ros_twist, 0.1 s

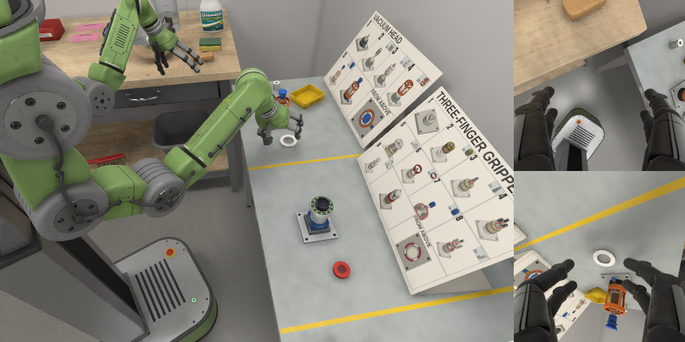R 593 -81 87, 51 11 -85, -64 72 -29, 71, tips 19 -44 147, 18 43 146, -18 43 146, -18 -44 146. L 458 354 138, 35 -3 -94, 59 -77 25, 126, tips 18 74 147, 18 -74 147, -18 -74 147, -18 74 147. Base. Camera 152 -595 690, 36 54 -76, 83 -56 0

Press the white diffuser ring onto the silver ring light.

right_twist: {linear: {x: 0.010, y: 0.032, z: -0.013}, angular: {x: -0.02, y: -0.06, z: 0.10}}
right_gripper: {position: 0.072}
right_thumb: {thumb_x: 0.000, thumb_y: 0.000, thumb_z: 0.000}
right_index: {index_x: 0.000, index_y: 0.000, index_z: 0.000}
right_middle: {middle_x: 0.000, middle_y: 0.000, middle_z: 0.000}
right_ring: {ring_x: 0.000, ring_y: 0.000, ring_z: 0.000}
left_twist: {linear: {x: 0.000, y: 0.000, z: 0.000}, angular: {x: 0.00, y: 0.00, z: 0.00}}
left_gripper: {position: 0.126}
left_thumb: {thumb_x: 0.000, thumb_y: 0.000, thumb_z: 0.000}
left_index: {index_x: 0.000, index_y: 0.000, index_z: 0.000}
left_middle: {middle_x: 0.000, middle_y: 0.000, middle_z: 0.000}
left_ring: {ring_x: 0.000, ring_y: 0.000, ring_z: 0.000}
cmd_vel: {linear: {x: 0.000, y: 0.000}, angular: {z: 0.00}}
